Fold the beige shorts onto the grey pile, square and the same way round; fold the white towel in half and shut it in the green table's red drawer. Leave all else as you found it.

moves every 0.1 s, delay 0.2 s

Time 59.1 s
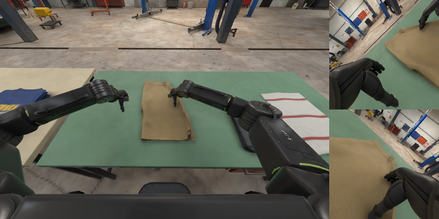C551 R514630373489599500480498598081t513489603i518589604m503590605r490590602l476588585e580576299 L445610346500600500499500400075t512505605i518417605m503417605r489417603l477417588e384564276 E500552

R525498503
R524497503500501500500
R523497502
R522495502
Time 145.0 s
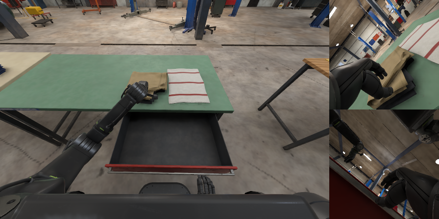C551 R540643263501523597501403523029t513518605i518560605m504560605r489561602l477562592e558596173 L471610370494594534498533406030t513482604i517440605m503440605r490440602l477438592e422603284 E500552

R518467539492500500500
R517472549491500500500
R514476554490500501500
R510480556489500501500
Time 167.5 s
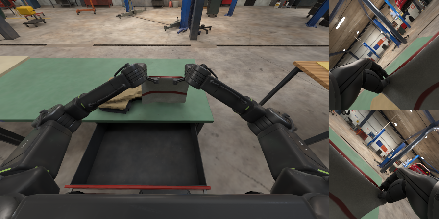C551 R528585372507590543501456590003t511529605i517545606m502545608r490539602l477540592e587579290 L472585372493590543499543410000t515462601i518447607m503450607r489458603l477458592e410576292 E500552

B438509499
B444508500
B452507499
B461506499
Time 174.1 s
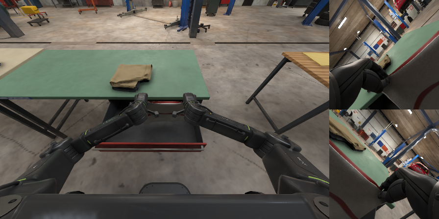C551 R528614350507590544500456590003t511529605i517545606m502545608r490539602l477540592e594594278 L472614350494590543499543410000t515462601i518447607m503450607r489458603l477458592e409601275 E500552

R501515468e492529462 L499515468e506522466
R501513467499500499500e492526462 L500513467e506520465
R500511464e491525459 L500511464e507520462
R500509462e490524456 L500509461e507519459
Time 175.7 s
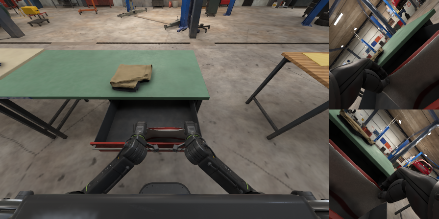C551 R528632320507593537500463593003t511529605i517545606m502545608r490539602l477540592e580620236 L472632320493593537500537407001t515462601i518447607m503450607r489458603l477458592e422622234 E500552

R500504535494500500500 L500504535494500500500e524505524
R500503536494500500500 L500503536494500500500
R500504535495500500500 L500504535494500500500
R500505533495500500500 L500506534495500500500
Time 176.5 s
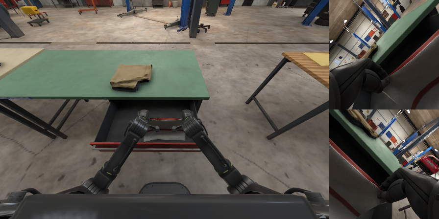C551 R528637341507597524500476597003t511528605i517544606m502544607r490539602l477540592e570621252 L472637341493597524500524403001t515462602i518448607m503451607r489458603l477458592e433623251 E500552

R500517526494500500500 L499516526495500499500
R500516522495500500500 L500516523495500499500
R500513518496500500500 L500513518496500500500e503493519
R500510513 L500510513497500500500e499493516
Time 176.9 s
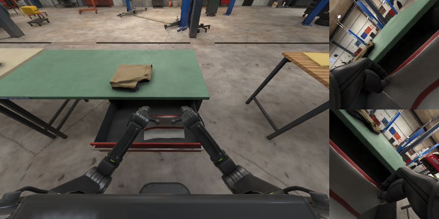C551 R528642349507598517500483598003t511528605i517544606m503544607r490539602l477540592e567620259 L472641349493598517500517402001t515463602i518448607m503451607r489458603l477458592e434621259 E500552

R500506508 L500506508
hold
hold
hold
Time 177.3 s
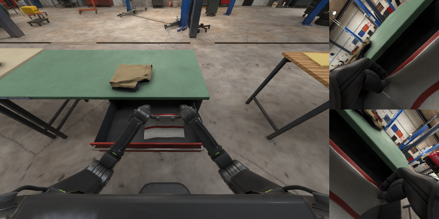C551 R528645354507599514500486599003t511528605i517544606m503544607r490539602l477540592e566619262 L472645354493599514500514401001t515463602i518448607m503451607r489458603l477458592e434619262 E500552

hold
hold
L499499499
hold
R500499499499500500500 L499500499
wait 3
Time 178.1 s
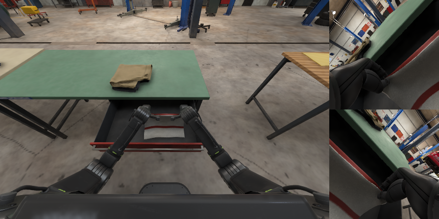C551 R528645354507599514500486599003t511528605i517544606m503544607r490539602l477540592e566619262 L472645354493599514500514401001t515463602i518448607m503451607r489458603l477458592e434619262 E500552

hold
R500502501 L500501502
R500504504 L500503504499500500500
R500507508499500500500 L500506508
R500510511498500500500 L500509512498500500500e499494514
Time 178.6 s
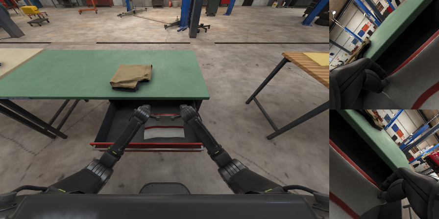C551 R528646354507599514500486599003t511528605i517544606m503544607r490539602l477540592e566619263 L472646355493599514500514401001t515463602i518448607m503451607r489458603l477458592e434619263 E500552

R501513515 L500513515498500500500e496491519
R500516517498500500500 L499516517497500500500e498490520
R500518518497500500500e497491519 L499517518e502490519
R500518518e501488522 L500518518497500500500e503489520
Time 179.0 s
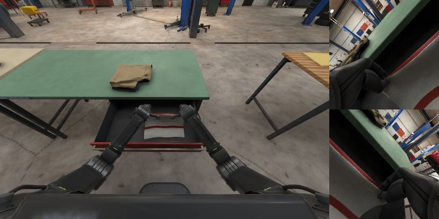C551 R528650359507599512500488599003t511528605i517544606m503544607r490539602l477540592e564617266 L472649359493599512500512401001t515463602i518448607m503451607r489458603l477458592e433617267 E500552

R501519518497500500500e500488522 L501518518e502488522
R501519518 L500519518497500500500e504488521
R500519517497500501500 L499519517e507489519
R500519517 L499519517497500500500
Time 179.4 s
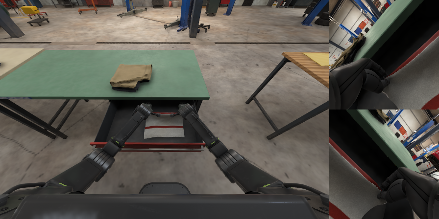C551 R528656364507599509500491600003t511528605i517543606m503543607r490539602l477540592e563614272 L472656365493599508500508400001t515463602i518448607m503451607r489458603l477458592e434614273 E500552

R500520516497500500500 L500519516
R500520516 L500520516498500500500
R500520515498500500500 L500520516498500500500
R500520515498500500500 L499521515498500500500
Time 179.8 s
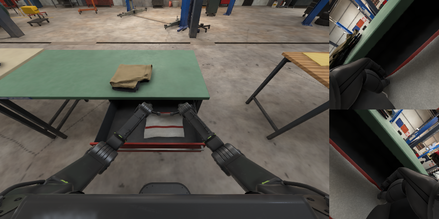C551 R528663370507600506500494600003t511528605i517543606m503543607r490539602l477540592e559611277 L472662370493600505500505400001t515463602i518448607m503451607r489458603l477458592e438611278 E500552

R500519514498500500500 L500520513498500500500
R500518512498500500500 L500518511498500500500
R500514509498500500500 L500514509
R500510506 L500510506
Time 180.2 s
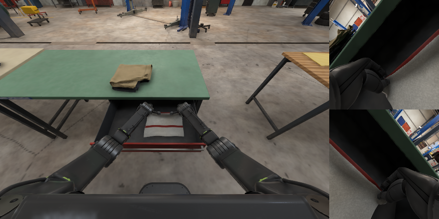C551 R528669374507600503500497600003t511528605i517543606m503543607r490539602l477540592e554608282 L472669375493600503499503400001t515463602i518448607m503451607r489458603l477458592e443607283 E500552

hold
R500502501 L500502501
hold
hold
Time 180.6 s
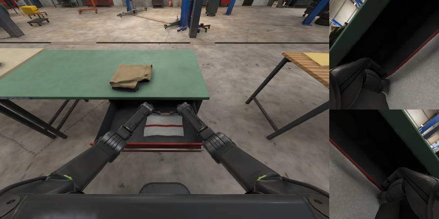C551 R528672376507600502500498600003t511528605i517543606m503543607r490539602l477540592e552606285 L472672376493600502499502400001t515463602i518448607m503451607r489458603l477458592e446605286 E500552

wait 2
Rt506540479i498480490m502487493r500501500l499502500 L500499500t502475486i499524490m501512494r500500499l499498500
R500499500t503522491i500496498m501499497r499510501l498508501 Lt499491495i500512495m501503496r500493500l499492501
R500499501t502500498i500511500m501510499r499518501l498516501 L500498501t498511501i500497498m501493498r500486500l499485501
R500498502t501491499i500516500m501515499r499519500l500520500 L500498501t497518503i500492499m501490499r500483500l500484500
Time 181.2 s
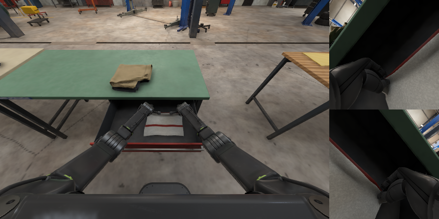C551 R528672376507600502500498600003t511527605i518543606m502543607r490539602l477541592e551605285 L472672377493600502499502400001t515463602i517448607m502451607r489457603l477457592e447605286 E500552

Rt501488499i500518499m501513498r501513499 L500498501t497520503i500491499m501491499r501488499l501490499
R501497501i500511499m500510499l502507499 L499498501499500500500i500493500l501494499
R501498500t500496500i500503499m500504500l501503499 Lt499504500i500498500m500498500l500496499
Ri500498500r500501500 Ll500497500
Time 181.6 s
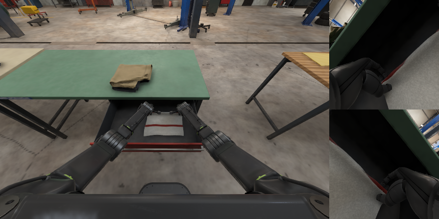C551 R528672377507600502500498600027t513520604i518561606m504558605r489559602l476561592e551604286 L472672377493600502499502400028t513480604i517440605m503440605r489440602l477441592e447604287 E500552

Rt500501500l500501500 Lt500498500i500501500
R500499499t500501500
hold
hold
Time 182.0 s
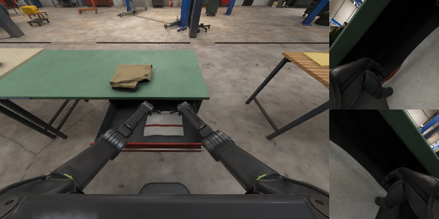C551 R528672378507600502500498600030t513518604i518560605m504561605r489560602l477562592e551604286 L472671378493600501499501400029t512481604i517440605m503439605r490439602l477438592e447603287 E500552

hold
hold
hold
R500498498
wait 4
R500495498502500500500 L500495498502500500500
R500491498504500500500 L500491498505499500500
R500484497507500500500 L501484496508499500500
R500478495510500500500 L501479494511499500500
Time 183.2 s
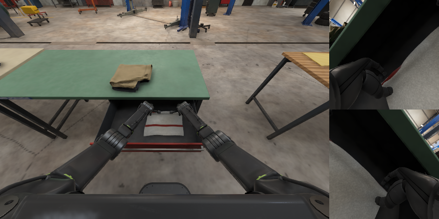C551 R528671377507600503500497600030t513518604i518560605m504561605r489560602l477562592e552605285 L472671378493600502500502400029t512481604i517440605m503439605r490439602l477438592e446604286 E500552

R500472493511500500500 L501472492512500500500
R500468491511501500500 L500469490511500500500
R500465488510500500500 L500466488510500500500
R500464485508500500500 L500466485508500500500
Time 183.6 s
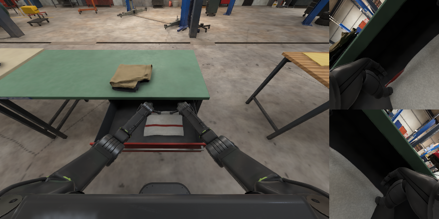C551 R528664377507599512500488599030t513518604i518560605m504561605r489560602l477562592e557610279 L472664377493599513500513401029t512481604i518440605m503439605r490439602l477438592e441609281 E500552

R501464482507500500500 L499466482507500500500
R500466480506500501500e518509483 L500467480506500500500e481508484
R500471479506500501500e517508484 L499469479506500500500
R500475479505500501500 L499472477505500499500
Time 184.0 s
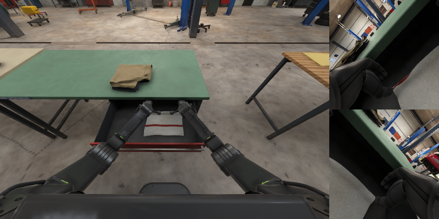C551 R528654373507597521500479598030t513518604i518560605m504561605r489560602l477562592e562614273 L472654373493597522500522402029t512481604i518440605m503439605r490439602l477438592e435613275 E500552

R501480479504500501500 L497474476505500499500
R503483479504500502500 L494476475504501498500
R504486480503499502500 L491478474504501498500
R506488479503499502500 L488480473504501498500
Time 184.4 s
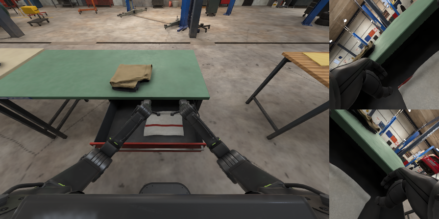C551 R528646367506596526500473596030t513518604i518560605m504561605r489560602l477562592e567616268 L472645366494596527501527404029t512481604i518440605m503439605r490439602l477438592e429615269 E500552

R507489479503499502500 L485481472504501498500
R508489478503499502500 L483481471504501498500
R509490478503499502500 L481482470504501498500
R509491477503499502500 L480482470504501498500
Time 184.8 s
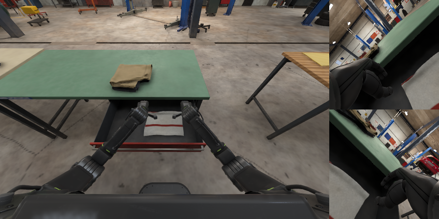C551 R530642361504595530500470595030t513518604i518560605m504561605r489560602l477562592e572617262 L468639358496595532500532405029t512481604i518440605m503439605r490439602l477438592e422616262 E500552

R510492476503500502500 L480483470504500498500
R509493475503500502500 L481483471504500498500
R510493474503500502500 L481483471504500498500e473493476
R509493473503500501500 L482483472504501499500
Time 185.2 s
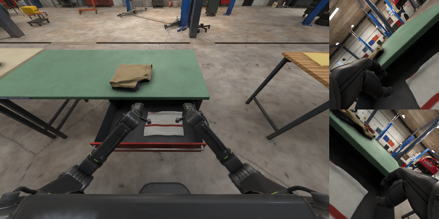C551 R532639355502594533500467595030t513518604i518560605m504561605r489560602l477562592e575618257 L463634351498594535500535406029t512481604i518440605m503439605r490439602l477438592e416616256 E500552

R510493471504500501500 L482483472
R510494469504500500500 L482484473503500500500
R510495469504500500500e518497472 L483485474503500500500
R509496471503500500500e517496474 L485487477
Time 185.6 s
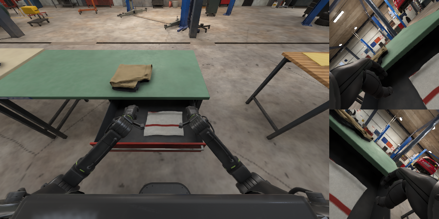C551 R535637346500593537501463593030t513518604i518560605m504561605r489560602l477562592e581619247 L456628341500592540500540408029t512481604i518440605m503439605r490439602l477438592e406613246 E500552

R508496476503500500500e514496478 L488489481502500500500
R506497482 L490492486
R504498488 L494495491
hold
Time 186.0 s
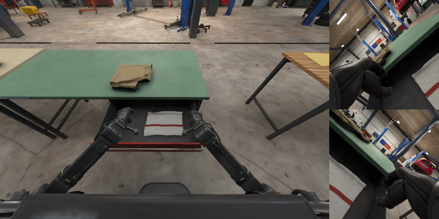C551 R538636338500592540501460592030t513518604i518560605m504561605r489560602l477562592e585618241 L452624335500591542500542409029t512481604i518440605m503439605r490439602l477438592e401611241 E500552

hold
hold
R500500499
hold
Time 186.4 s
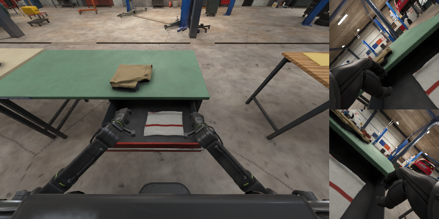C551 R539636335500591540501460591030t513518604i518560605m504561605r489560602l477562592e586617238 L450623333500591542500542409029t512481604i518440605m503439605r490439602l477438592e399610239 E500552

hold
hold
R500500500
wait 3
L501500493t500497500i500502500m500503500r500502500l500502500
L502501487t500495500i500505500m500505500r500504500l500505500
L503503477t500495500m500505500r500504500
L504505469t500496500i500505500m500505500r500504500l500505500
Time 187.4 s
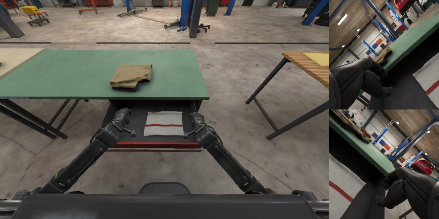C551 R539636336500592540501460592030t513518604i518560605m504561605r489560602l477562592e586617238 L450623332500591542500542409027t512480604i517441605m503441605r490440602l477439592e399610238 E500552

L505509460t500496500i500505500m500505500r500504500l500505500
L507512455t500496500i500505500m500505500r500504500l500505500
L508515453499500500500t500496500i500505500m500505500r500504500l500506500e498494459
L508517452t500496500i500505500m500505500r500504500l500505500e499492459
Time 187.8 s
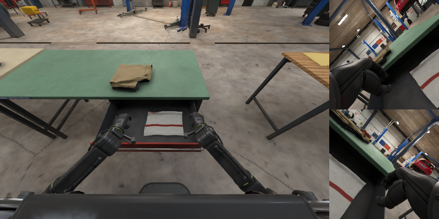C551 R539636336500591540501460591030t513518604i518560605m504561605r489560602l477562592e586617238 L451625323500591543500543409015t513475604i517447605m503447605r490445602l477445592e399610228 E500552

L508519453t500496500r500504500
L508520453499500501500t501491497i500505498m500503499r500504500
L510522452t500499500i500501500m500501500r500501500
L511524452t500493498i500504499m500502499r500502500
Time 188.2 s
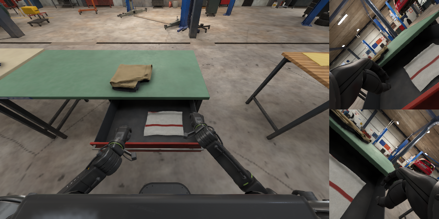C551 R539636336500592540501460592030t513518604i518560605m504561605r489560602l477562592e586617239 L454631309500591542500542409005t513470604i517452605m503453605r490450602l477451592e399607215 E500552

L510528458t501487494i500507497m500504498
L508532467t500502501i500499500m500499500e509491470
L505536478t500505502m500498501
L502537487i500498501
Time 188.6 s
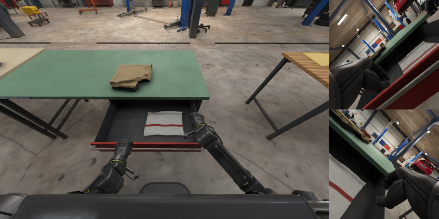C551 R539636336500591540501460591030t513518604i518560605m504561605r489560602l477562592e586617239 L456637296499591542500542409000t513463603i518456604m503455604r490452602l477451592e401604205 E500552

L501533493
L500527496
L500517498
hold
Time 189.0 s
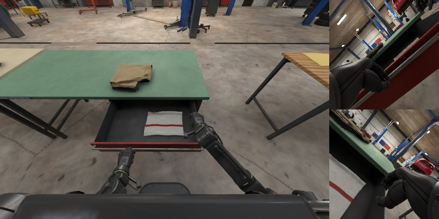C551 R539636336500591540501460591030t513518604i518560605m504561605r489560602l477562592e586618239 L458650291499591541500541409002t513468604i518453605m503453605r490453602l477451592e405604199 E500552

hold
hold
hold
L500500502500500499500
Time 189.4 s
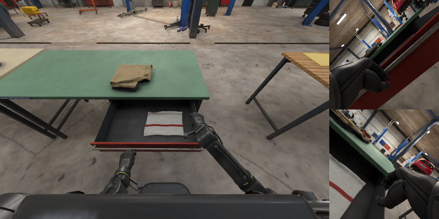C551 R539636336500591540501460591030t513518604i518560605m504561605r489560602l477562592e586618239 L457653291499591541500541409003t513468604i518453605m503453605r490453602l477451592e406604199 E500552

L501501505
L500501508
L500501510
L500500511
L500500512
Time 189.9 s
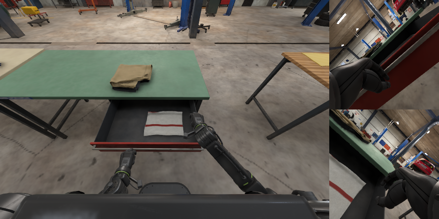C551 R539636336500591540501460591030t513518604i518560605m504561605r489560602l477562592e586618239 L458653292500591541500541409003t513468604i518453605m503453605r490453602l477451592e406606201 E500552

L500500514501501500500
L500500517m500496502
L500500520m500495502
L500500523501500500500m500494502
